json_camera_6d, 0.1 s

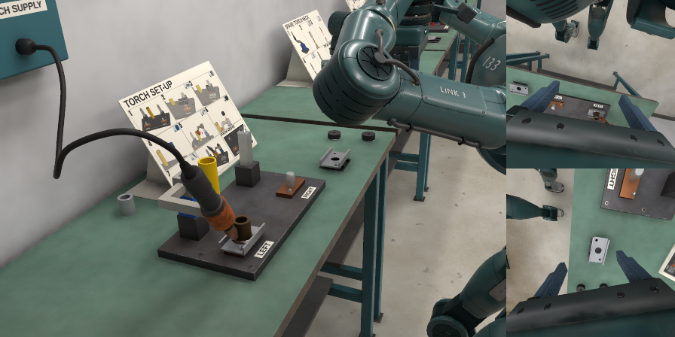R 235 -161 1279, 7 90 42, -99 3 10, 91. L 268 -132 863, 7 90 42, -42 41 -81, 110. Base. Camera 1460, -7 -90 -42
{"right": {"position": [0.235, -0.161, 1.279], "rotation": [-0.074, 0.428, -0.901, -0.995, 0.034, 0.098], "gripper": 0.091}, "left": {"position": [0.268, -0.132, 0.863], "rotation": [0.905, 0.121, -0.407, -0.419, 0.413, -0.809], "gripper": 0.110}, "base": [0.000, 0.000, 0.000]}

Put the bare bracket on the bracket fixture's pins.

{"right": {"position": [0.231, -0.145, 1.307], "rotation": [-0.203, 0.428, -0.881, -0.976, -0.022, 0.215], "gripper": 0.087}, "left": {"position": [0.268, -0.132, 0.863], "rotation": [0.905, 0.121, -0.407, -0.419, 0.412, -0.809], "gripper": 0.110}, "base": [0.000, 0.000, 0.000]}
